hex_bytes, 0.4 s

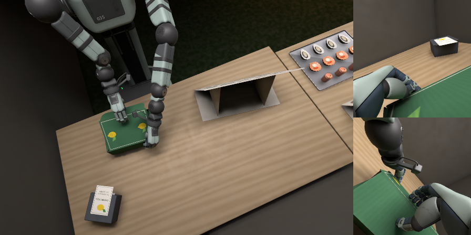R -289 805 332, 6 98 -20, 27 -20 -94, 49, tips 13 8 105, 18 69 105, 3 69 105, -10 69 102. L -203 883 206, -51 83 -24, -33 7 94, 0, tips 11 -50 99, 17 -37 103, 3 -40 104, -11 -42 102. Base. Camera 1732, -6 93 36, 100 6 0

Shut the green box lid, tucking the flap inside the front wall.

80381E8496F580E7FB6A1800800800800800800800800800800800800800800800800800800FFF80E7AE7B57F98377E480281A7EE800800800800800800
